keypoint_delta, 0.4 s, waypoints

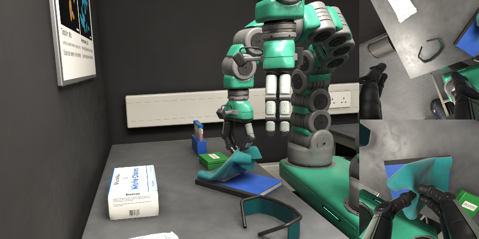R 158 255 947, -2 100 3, -69 -3 72, 1, tips 0 -13 145, 12 4 146, -12 5 146. L 182 113 625, 0 100 0, 30 0 95, 126, tips 0 75 145, 12 -74 147, -12 -74 147. Camera 365, -1 16 99, 100 5 0

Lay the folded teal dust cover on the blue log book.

R533539467498500504504501497t500512495i500492496m500490495
